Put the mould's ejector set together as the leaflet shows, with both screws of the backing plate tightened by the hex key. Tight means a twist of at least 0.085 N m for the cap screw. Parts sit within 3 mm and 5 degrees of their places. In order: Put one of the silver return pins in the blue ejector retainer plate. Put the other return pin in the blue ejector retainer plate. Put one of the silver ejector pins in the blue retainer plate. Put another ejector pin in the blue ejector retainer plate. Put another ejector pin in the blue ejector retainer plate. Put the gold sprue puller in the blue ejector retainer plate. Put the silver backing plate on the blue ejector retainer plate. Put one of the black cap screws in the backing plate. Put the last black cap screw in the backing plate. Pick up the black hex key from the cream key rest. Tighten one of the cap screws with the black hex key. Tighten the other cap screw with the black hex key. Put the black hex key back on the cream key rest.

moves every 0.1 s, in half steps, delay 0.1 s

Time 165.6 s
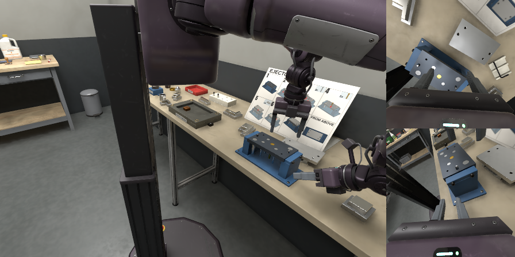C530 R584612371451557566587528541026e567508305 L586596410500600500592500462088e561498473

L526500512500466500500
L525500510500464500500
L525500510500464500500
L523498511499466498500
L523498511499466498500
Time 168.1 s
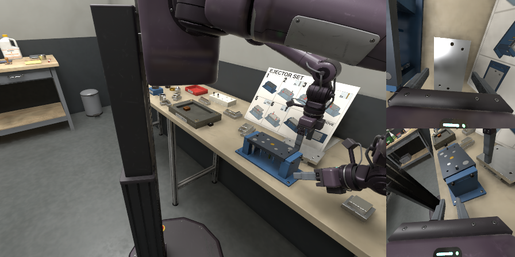C530 R584612371451557566587528540026e567508305 L611613418500600500575500566106e561511462

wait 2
L496502501
L494506502
L492510503
L493514505
L492518503
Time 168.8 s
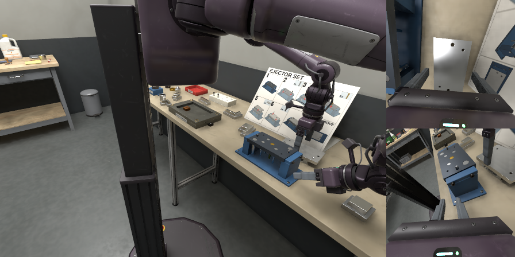C530 R584612371451557566587528540026e567508305 L611615418500600500575500567106e560512462

L494518502
L496516501
L496516501
L496514501
L496510501
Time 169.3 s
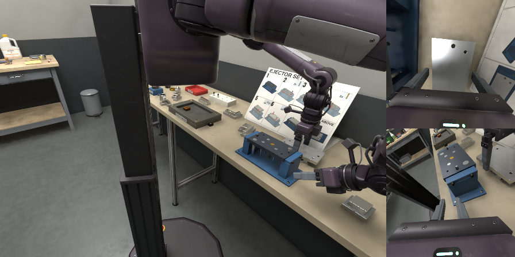C530 R584612371451557566587528540026e567508305 L611621418500600500575500567106e560515460

L496506501
L497504503
hold
hold
hold
L497498503
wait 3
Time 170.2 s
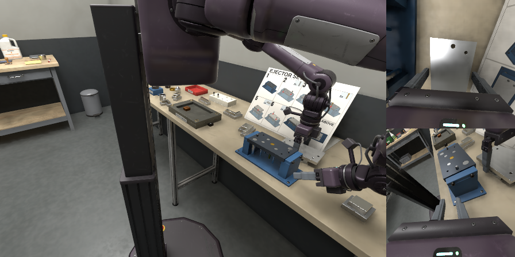C530 R584612371451557566587528540026e567508305 L611622418500600500575500567106e559516459

L496498501500500500460
L496498501500500500460
L496498501500500500460
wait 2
L497498503500500500460
L497498503500500500490
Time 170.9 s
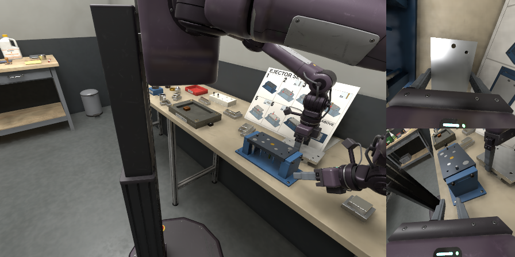C530 R584612371451557566587528540026e567508305 L611622418500600500575500567089e559516458

L497498503500500500490
L497498503500500500490
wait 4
L497496503
L497494503
L497490503
L497486503
L496482501
L496478499
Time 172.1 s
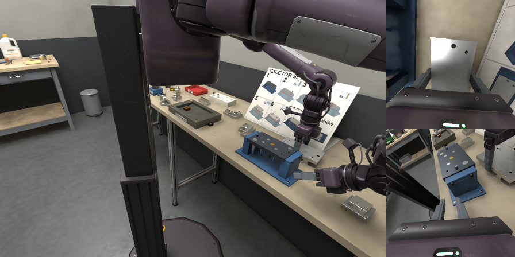C530 R585612371451557566587528540026e567508305 L611622418500600500575500567089e559516459

L496478499
L496482499
L496476499
hold
L497484503
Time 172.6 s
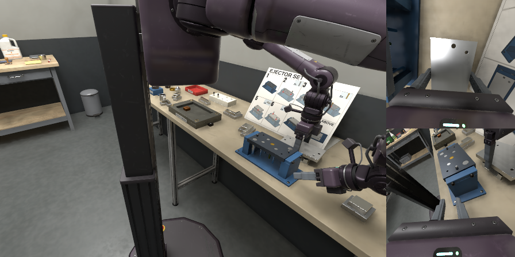C530 R584612371451557566587528540026e567508305 L611619418500600500575500567089e560515460

hold
L496490501
hold
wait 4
L494488502
hold
